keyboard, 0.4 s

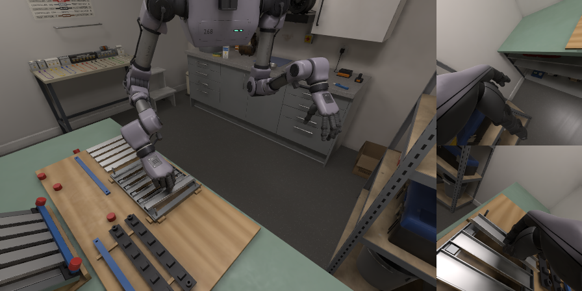R -170 577 525, 9 99 -8, 75 -12 -65, 0, tips 15 40 124, 21 53 125, 5 52 125, -12 42 56, -28 40 50. L 378 421 680, 0 100 0, -32 0 95, 96, tips 15 12 123, 26 -105 124, 5 -106 125, -16 -106 122, -40 -102 103. Base. Camera 634, 1 60 80, 100 -2 0

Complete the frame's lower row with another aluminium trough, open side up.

R> d3 f19 s5 k2 q4 l1
